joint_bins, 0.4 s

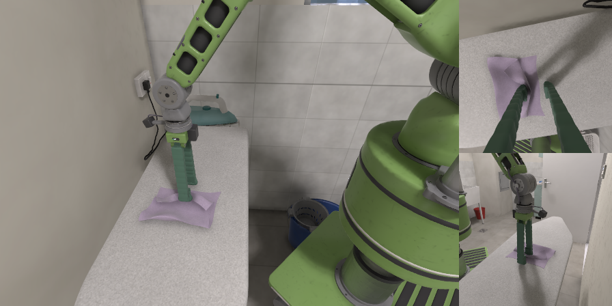R joints -40 52 91 0 36 -2, 538 398 908, 0 0 -100, 67 -74 0, 50. Torso joints 105. Camera 54 646 1426, 61 -53 -59, -66 -75 0

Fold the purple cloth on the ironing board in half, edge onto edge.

142 129 125 128 130 114 92 128
